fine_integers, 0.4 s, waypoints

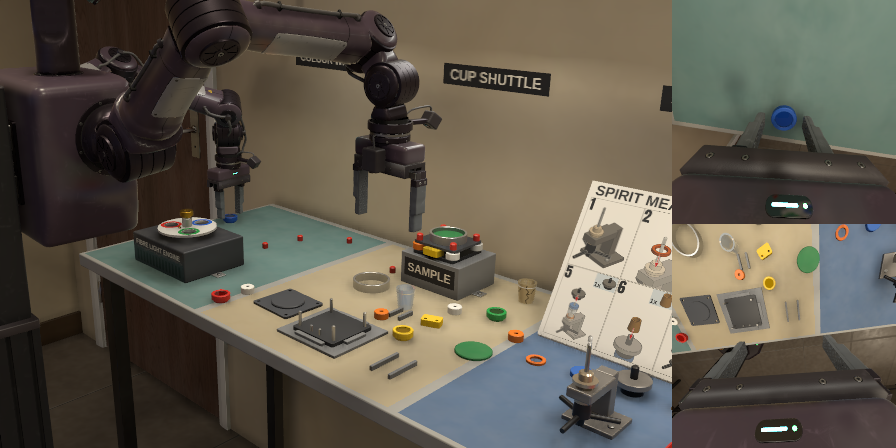R 363 -495 1120, 0 0 -100, 0 -100 0, 110. L 604 312 889, -1 0 -100, -99 -16 1, 54. Base. Camera -482 -1312 1485, 64 71 -31, 75 -67 1
36284,-49493,111983,-31401,2,40,11000,60397,31247,88902,23903,-20304,-50,5362,0,0,0

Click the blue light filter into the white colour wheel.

36238,-49500,111996,-31389,2,41,11000,60397,31288,87839,23922,-20312,-15,5362,1,-4,1
